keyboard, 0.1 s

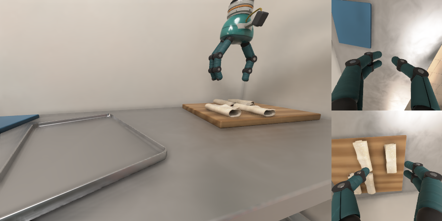R 190 -21 389, -3 100 0, -97 -3 -22, 78, tips 0 -48 146, 12 47 147, -12 47 147. L -456 -23 124, -6 99 16, 36 17 -92, 21, tips 0 20 145, 12 -19 146, -12 -19 146. Base. Head -18 12. Camera 960, 0 21 98, 100 0 0

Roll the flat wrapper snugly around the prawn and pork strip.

R> r7 s2 l1
